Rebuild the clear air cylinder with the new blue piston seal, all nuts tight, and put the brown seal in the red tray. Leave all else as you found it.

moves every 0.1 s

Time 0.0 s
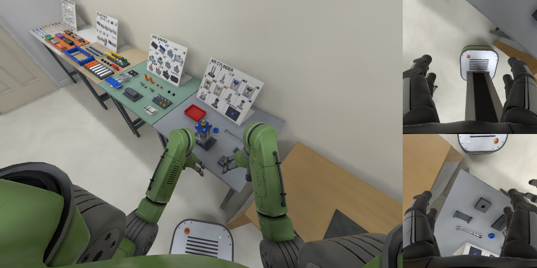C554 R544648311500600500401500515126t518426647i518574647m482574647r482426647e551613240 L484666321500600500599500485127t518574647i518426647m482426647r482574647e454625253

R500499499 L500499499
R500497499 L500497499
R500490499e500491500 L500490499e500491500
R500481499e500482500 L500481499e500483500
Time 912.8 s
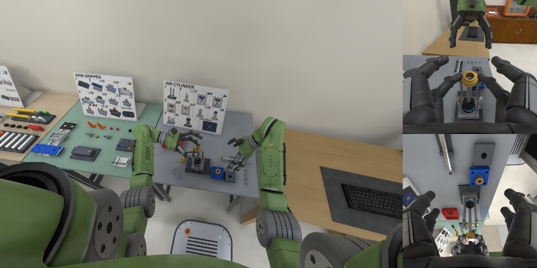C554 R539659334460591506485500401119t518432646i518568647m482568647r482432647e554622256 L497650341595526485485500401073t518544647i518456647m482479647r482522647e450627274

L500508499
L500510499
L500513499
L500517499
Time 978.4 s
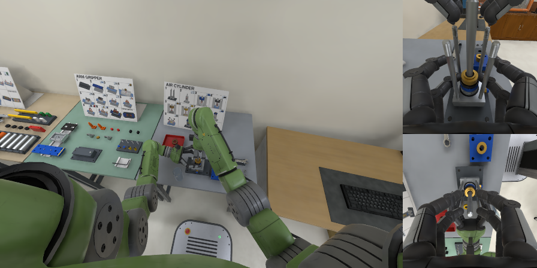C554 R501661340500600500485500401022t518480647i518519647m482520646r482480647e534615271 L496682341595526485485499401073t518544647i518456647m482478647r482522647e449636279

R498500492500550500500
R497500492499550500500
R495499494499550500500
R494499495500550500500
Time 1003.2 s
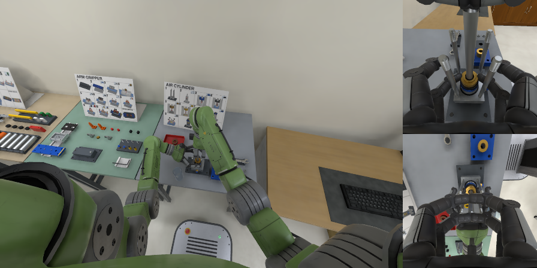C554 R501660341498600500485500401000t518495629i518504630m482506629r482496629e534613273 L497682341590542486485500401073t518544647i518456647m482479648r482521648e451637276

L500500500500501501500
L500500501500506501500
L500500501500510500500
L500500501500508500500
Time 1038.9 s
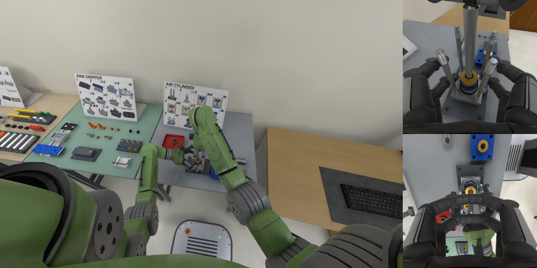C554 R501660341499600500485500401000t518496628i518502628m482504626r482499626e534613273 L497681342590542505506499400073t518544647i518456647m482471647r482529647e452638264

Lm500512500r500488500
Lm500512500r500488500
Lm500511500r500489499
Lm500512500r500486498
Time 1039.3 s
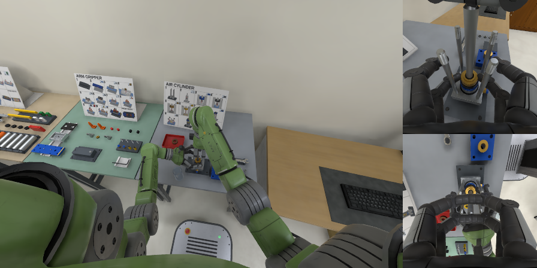C554 R501660341499600500485500401000t518496628i518501628m482504626r482499626e534613273 L497681342590542505506499400073t518544647i518456647m482477648r482521648e452638264

Ri500474477 Lm500513499r500486498
Lm500514498r500486497
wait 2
L501501500500507500500
L501501501500514500500
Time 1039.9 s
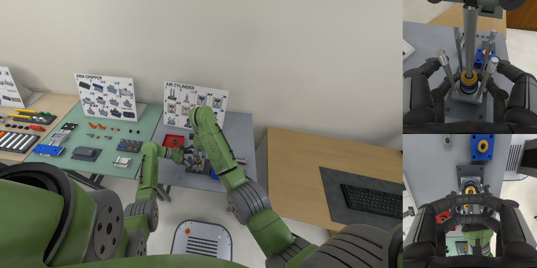C554 R501660341499600500485500401000t518496628i518501628m482504626r482499626e534613273 L497681342591542499499499400073t518544647i518456647m482477650r482520649e452637267

L501500501500511500500
hold
L500500500500501501500m500511498r500486496
hold
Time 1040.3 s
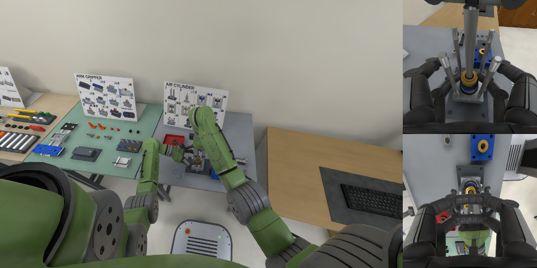C554 R501660341499600500485500401000t518496628i518501628m482504626r482499626e534613273 L497681342590543492492499400073t518544647i518456647m482478650r482520649e451636272

hold
L501500501500508500500
L501500501500514500500
L500500502500512500500
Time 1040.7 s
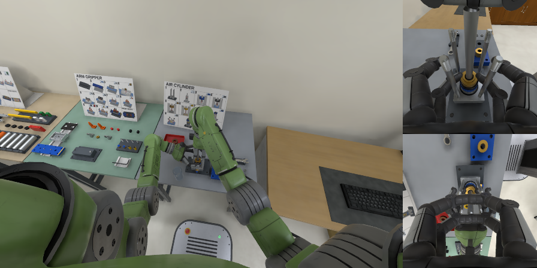C554 R501660341499600500485500401000t518496628i518502626m482504626r482499625e534613273 L498681342589542482480499402073t518544647i518456647m482480650r482519649e451635278

hold
Ri500474480m500474482r500525482 Lm500511498
hold
Ri500474480
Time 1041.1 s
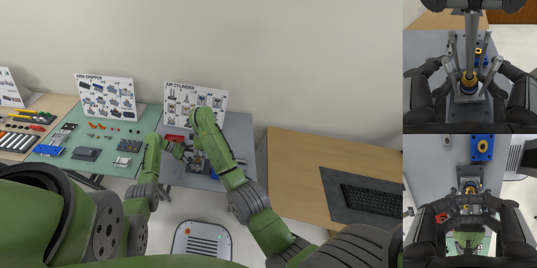C554 R501660341499600500485500401000t518495628i518502626m482504626r482499625e534613273 L497681342588543480478499402073t518544647i518456647m482480651r482520649e451634281

Lm500512498
Lr500485497
hold
L500503500500502500500
L501503500500509500500m500512497
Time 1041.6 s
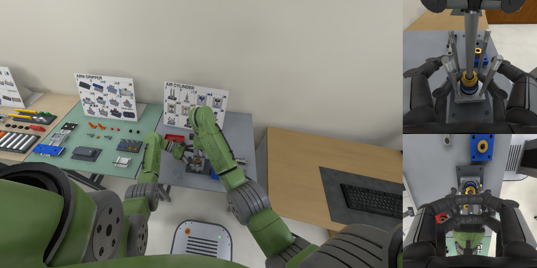C554 R501660341499600500485500401000t518495628i518502626m482504626r482499625e534613274 L497681342588542478476500403073t518544647i518456647m482480651r482521651e451634281

L501502501500514500500
L501502501500510501500r500484496
Lm500514498
Rt500517488
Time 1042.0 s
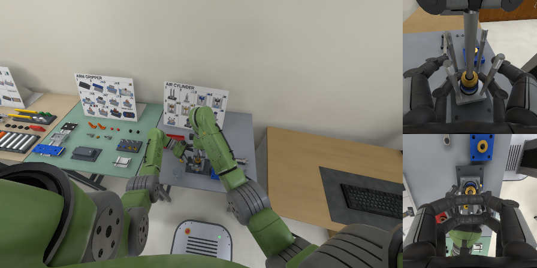C554 R501660341499600500485500401000t518496627i518502626m482504626r482499625e534613273 L497681341585543469466500406073t518544647i518456647m482479652r482523651e451631287

Ri500474481 L500502501499502500500
Rr500525483 Lm500514497
Rm500473481
Lm500492498r500505500
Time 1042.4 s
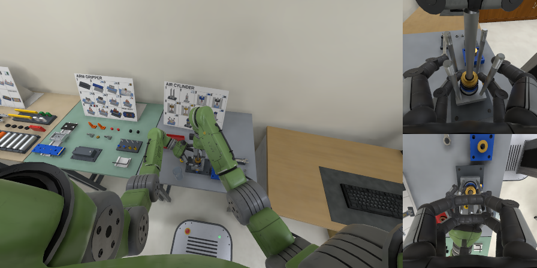C554 R501660341499600500485500401000t518496627i518502626m482505626r482499625e534613274 L498681341585542469465500406073t518544647i518456647m482479653r482523651e451631288

Lm500491498r500508500
Lm500491498r500511500
Rt501518485i500475479r500525482 Lm500491497
L500500500500500500500m500492497r500500499
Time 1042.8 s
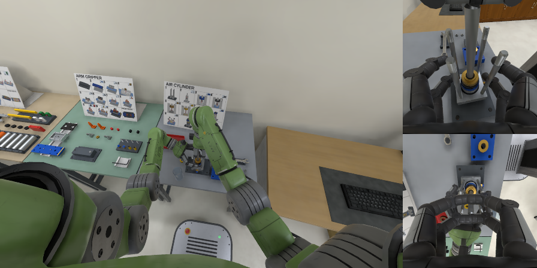C554 R501660341499600500485500401000t518495629i518501627m482504626r482499625e534613273 L498681341584543468464499407073t518544647i518456647m482469649r482533651e451631288

Lm500498497r500497498
Lm500503497r500497497
Lm500504498r500499497
Ri500474478
Lm500501500
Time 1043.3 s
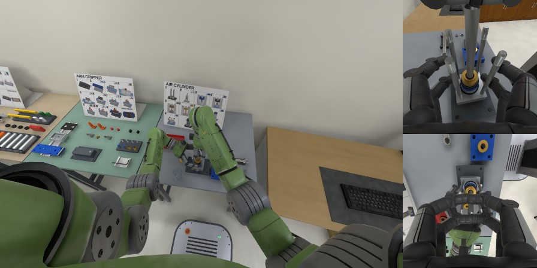C554 R501660341499600500485500401000t519495629i518501628m482504626r482499625e534613273 L497681341585543468465499406073t518544647i518456647m482470646r482529647e451631289

Lr500500499
hold
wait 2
L501500499500499500500
L500500498500492500500
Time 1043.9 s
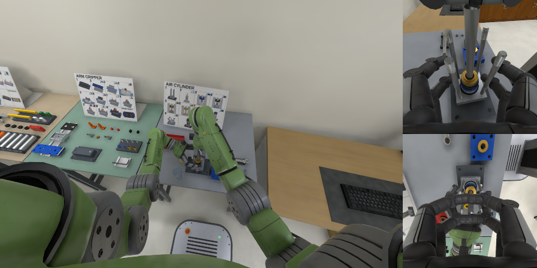C554 R501660341499600500485500401000t519495629i518501628m482504626r482499625e534613273 L498681341585543469466499406073t518544647i518456647m482471646r482529647e451631288

R501509498 L499500498500485500500
L499500497500481500500
R502510497 L500500497501481500500
R502511498 L500500498501481500500
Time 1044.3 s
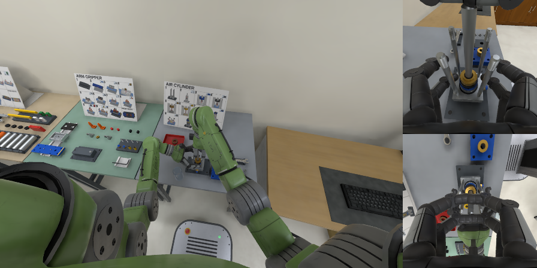C554 R501660341499600500485500401000t519495629i518501628m482504626r482499625e534613273 L497681341590543492492500400073t518544647i518456647m482471646r482529647e451636274

L501501499500482499500
L501500500500488499500
hold
L500500501500499500500
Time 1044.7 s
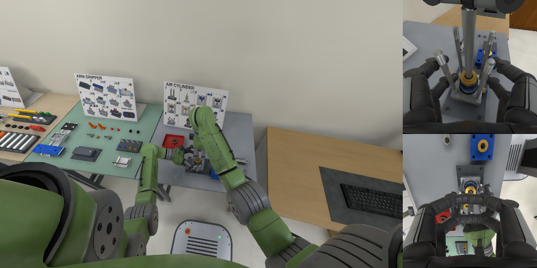C554 R501660342498600500485500401000t519495629i518501628m482504626r482499625e534613274 L497681342590543505506500400073t518544647i518456647m482471646r482529647e452637264

hold
Lm500510500r500491500
Lm500512500r500487500
Lm500512500
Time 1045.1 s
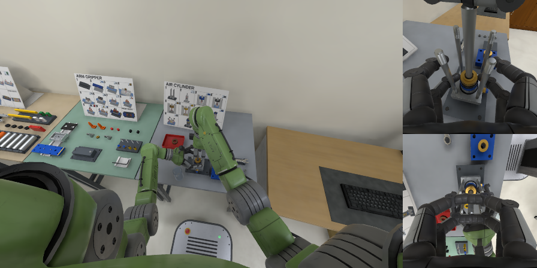C554 R501660341498600500485500401000t519495629i518501627m482504626r482499625e534613273 L497681342590543505506500400073t518544647i518456647m482475647r482522647e452637264

Lm500512500
Lm500513499r500493499
Ri500474480 Lm500514499
hold
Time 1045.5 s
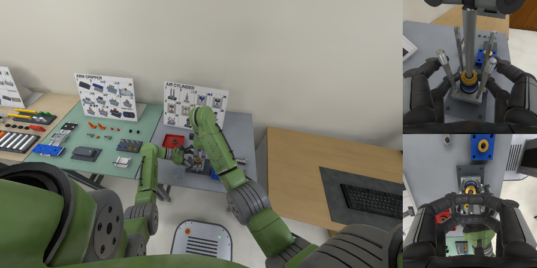C554 R501660341498600500485500401000t519495628i518501627m482504625r482499625e534613273 L497681342590543505505500400073t518544647i518456647m482476649r482521647e452637264

Rt499518486 Lr500493499
Lm500513497r500492498
Ri500474479 Lr500493499
Lr500494499
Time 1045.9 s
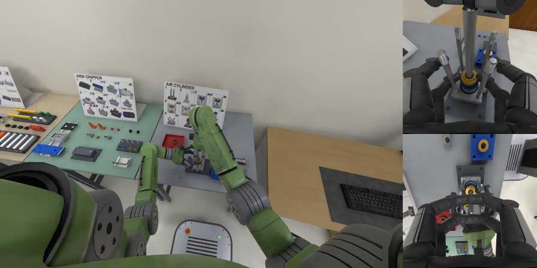C554 R501660341498600500485500401000t517495629i518501627m482504625r482499625e534613273 L497681342590543505505500400073t518544647i518456647m482476650r482519647e452637264

hold
hold
Rt502518485
hold
hold
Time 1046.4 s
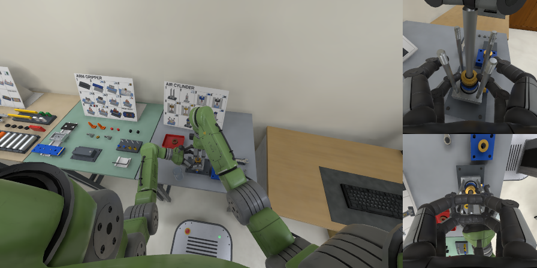C554 R501660341498600500485500401000t518495629i518501627m482504625r482499625e534613273 L497681342590543505505500400073t518544647i518456647m482476649r482520647e452637264

Rt499518486
Lr500495499
hold
Lr500494499
